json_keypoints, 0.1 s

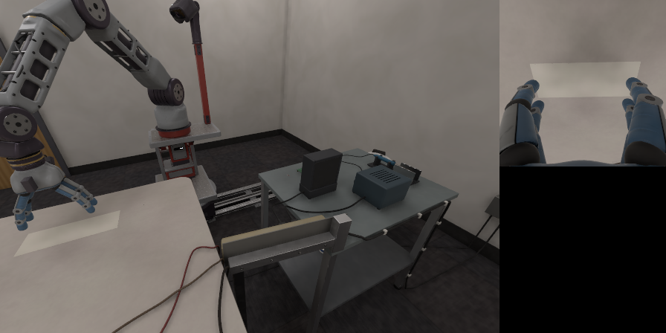R 796 -365 810, 0 0 -100, 0 100 0, 126, tips 18 -74 147, 18 74 147, -18 74 147, -18 -74 147. Base. Camera 1412 -58 1187, -80 34 -49, 41 91 -3
{"arm": {"points": [796.3, -365.2, 930.5, 796.3, -438.3, 810.5, 796.3, -292.2, 810.5], "thumb": [18.4, -73.8, 146.7], "index": [18.4, 73.7, 146.7], "middle": [-18.4, 73.7, 146.7], "ring": [-18.4, -73.7, 146.7]}, "base": [0.0, 0.0, 0.000]}

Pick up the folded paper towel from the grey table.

{"arm": {"points": [796.2, -365.2, 930.6, 796.2, -438.2, 810.6, 796.2, -292.1, 810.6]}}
